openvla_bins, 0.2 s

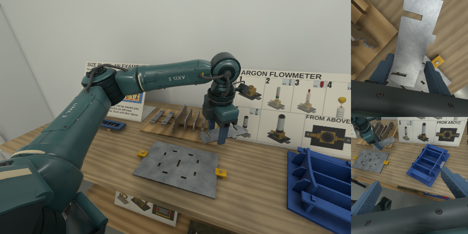R 350 33 21, -8 14 99, 99 -7 9, 110. L 132 53 446, 9 80 59, 25 56 -79, 57. Base. Head 34 28. Camera 366, 0 -88 -48

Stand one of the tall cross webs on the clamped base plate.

128 128 128 128 128 128 255 141 129 114 144 152 133 109 128 128 128 128 128
